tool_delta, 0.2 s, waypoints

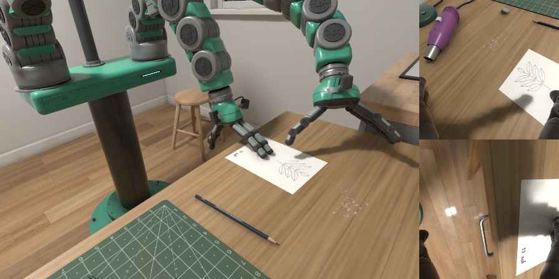R 51 376 558, 23 94 -24, 63 -33 -71, 126, tips 0 -102 126, 12 103 128, -12 103 128. L 260 298 452, -5 76 -64, -98 9 18, 126, tips 0 102 126, 12 -102 129, -12 -102 129. Camera 1099, -3 51 86, 100 6 0

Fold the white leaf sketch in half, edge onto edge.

R497466491503499500500t500500500i500498502m500498501 L501507511500500500500t500500499i500500500m500500500
